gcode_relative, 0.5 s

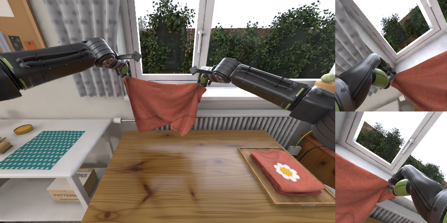R 743 -164 349, 53 9 -84, 85 -2 53, 0, tips 15 41 125, 22 53 126, 4 49 126, -12 47 122, -28 49 109. L 724 182 399, 52 -1 -85, -85 0 -52, 0, tips 15 -41 121, 22 -49 125, 3 -46 125, -13 -47 122, -28 -49 110. Base. Head 0 29. Camera 115 -1 543, 88 0 -48, 0 -100 0

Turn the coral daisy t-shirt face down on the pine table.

T1 G91 G1 X-23.4 Y5.0 Z32.4 A-1.2 B-2.7 C0.0 S0.3
T2 G91 G1 X-17.1 Y-1.6 Z-30.9 A-6.0 B2.2 C-0.6 S0.0
